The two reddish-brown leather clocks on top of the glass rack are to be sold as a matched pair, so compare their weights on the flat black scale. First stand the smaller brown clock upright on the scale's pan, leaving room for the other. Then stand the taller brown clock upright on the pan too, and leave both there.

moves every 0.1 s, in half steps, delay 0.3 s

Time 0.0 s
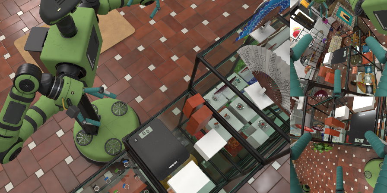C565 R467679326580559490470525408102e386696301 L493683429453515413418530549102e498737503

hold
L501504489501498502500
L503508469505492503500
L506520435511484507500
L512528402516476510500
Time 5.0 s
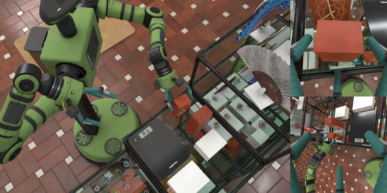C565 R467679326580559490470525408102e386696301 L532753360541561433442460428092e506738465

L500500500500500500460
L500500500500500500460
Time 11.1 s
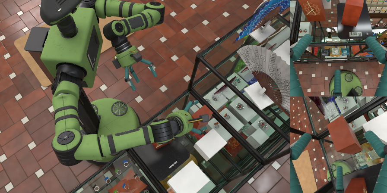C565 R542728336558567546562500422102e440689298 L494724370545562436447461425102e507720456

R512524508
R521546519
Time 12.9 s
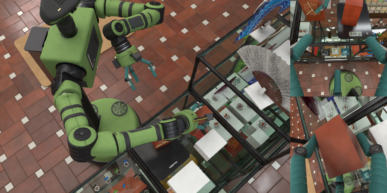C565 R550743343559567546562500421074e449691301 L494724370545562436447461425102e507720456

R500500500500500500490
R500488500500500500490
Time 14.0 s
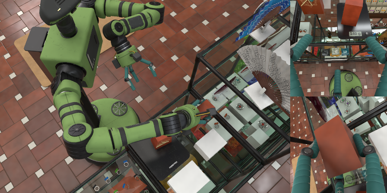C565 R550729343559567546562500421063e448686303 L494724370545562436447461425102e507720456

hold
R489486481500502500500
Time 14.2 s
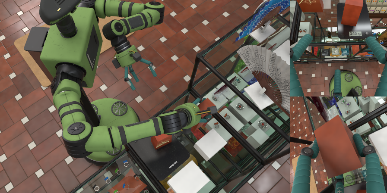C565 R550728343559567546562500422063e448686303 L494724370545562436447461425102e507720456

R478474455500504500500
R460462421500506500500
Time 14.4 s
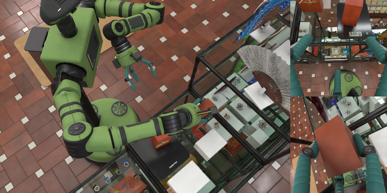C565 R550728342559567546562500422063e448686303 L494724370545562436447461425102e507720456

R445462400502508499500
R428474388500510500500e419542459
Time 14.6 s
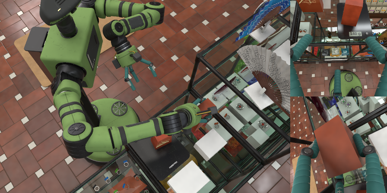C565 R549727341559567546562500421063e446686302 L494724370545562436447461425102e507720456

R416490387500512500500
R407510395498514501500
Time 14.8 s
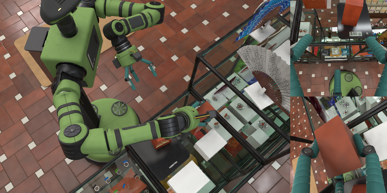C565 R546724334560566545560500420063e440687299 L494724371545562436447461425102e507720456

R401528406500514500500
R396546428501512502500
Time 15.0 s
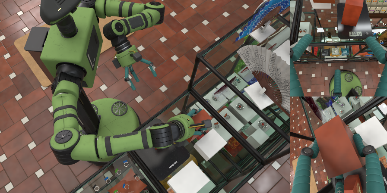C565 R540721324562566543557500418063e433692295 L494724370545562436447461425102e507720456

R398560450501512502500
R419566471500510503500e466680497
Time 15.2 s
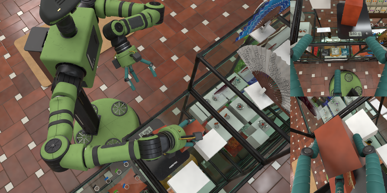C565 R532722315564566540554500416063e424700292 L494724370545562436447461425102e507720456

R444564486
R471552496
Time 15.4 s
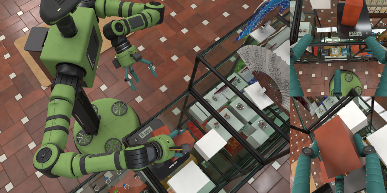C565 R522726308565566538550500414063e418716289 L494724370545562436447461425102e507720456

R487538503
R495520504
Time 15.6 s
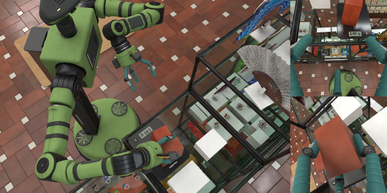C565 R515732306566566536548500412063e416730290 L494724370545562436447461425102e507720456

hold
hold
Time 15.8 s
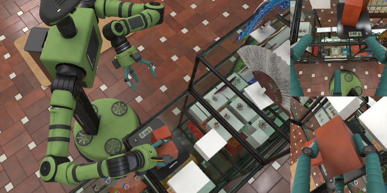C565 R513736306566566536547500412063e415735290 L494724370545562436447461425102e507720456

L500500500
hold
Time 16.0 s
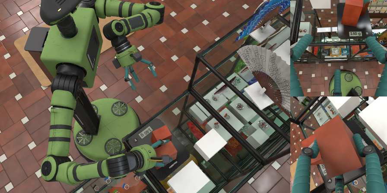C565 R513738306566567535547500412063e415736291 L494724370545562436447461425102e507720456

hold
R500500500
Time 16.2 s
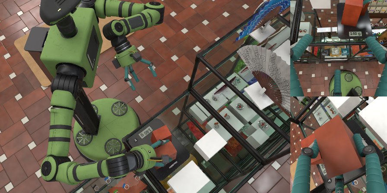C565 R513738306566567535547500412063e415736291 L494724370545562436447461425102e507720456

R500504500500500500539
hold
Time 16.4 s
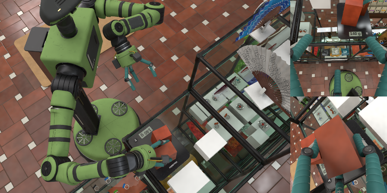C565 R513738306566567535547500412063e415736291 L494724370545562436447461425102e507720456

hold
hold
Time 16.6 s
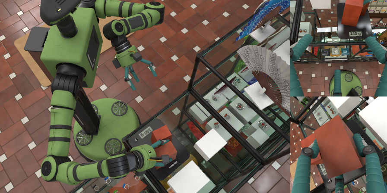C565 R513738306566567535547500412067e415736291 L494724370545562436447461425102e507720456

R500500500
R495494497
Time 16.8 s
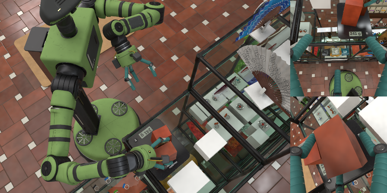C565 R513739306566567535547500412102e415736291 L494724370545562436447461425102e507720456

R488486492
R472468482
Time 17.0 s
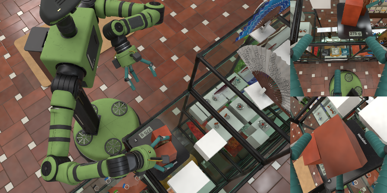C565 R513739306566567535547500412102e415736291 L494724370545562436447461425102e507720456

R457448473
R443426466
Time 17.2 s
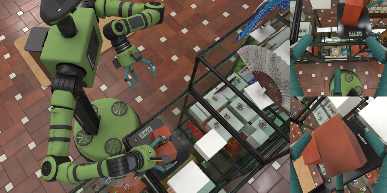C565 R512738305566567535547500412102e415736291 L494724370545562436447461425102e507720456

R436412464
R436400467
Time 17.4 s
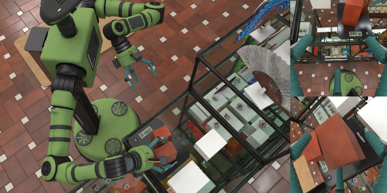C565 R509734303566567535547500412102e415737291 L494724370545562436447461425102e507720456

R440400469500500500500
R452414477
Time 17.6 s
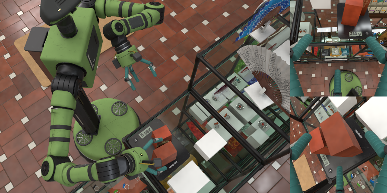C565 R504727300566566535547500412102e415736291 L494724370545562436447461425102e507720456

R466436484
R482464491
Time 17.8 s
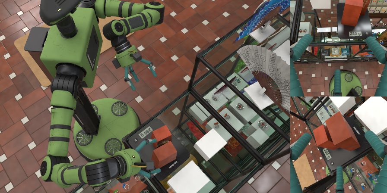C565 R498718297566566535547500412102e415732290 L494724370545562436447461425102e507720456

hold
R499496498
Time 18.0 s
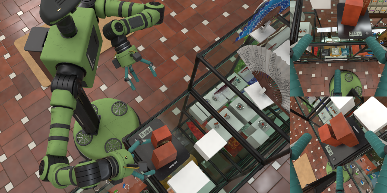C565 R495712296566566535547500412102e415729289 L494724370545562436447461425102e507720456

hold
hold
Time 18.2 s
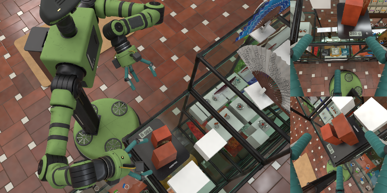C565 R494710295566566535547500412102e415727289 L494724371545562436447461425102e507720456

R500500500
hold
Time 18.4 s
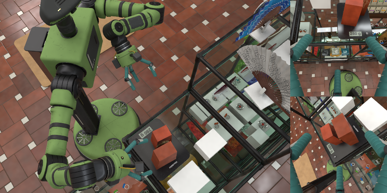C565 R494710295566566535547500412102e415727289 L494724370545562436447461425102e507720456

hold
hold
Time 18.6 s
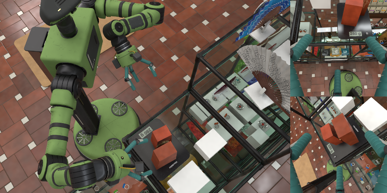C565 R494710295566566535547500412102e415727289 L494724370545562436447461425102e507720456

hold
hold
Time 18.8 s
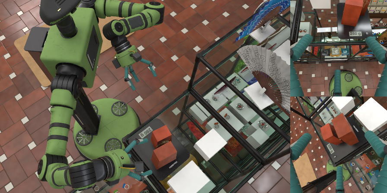C565 R494710295566566535547500412102e415727289 L494724370545562436447461425102e507720456

hold
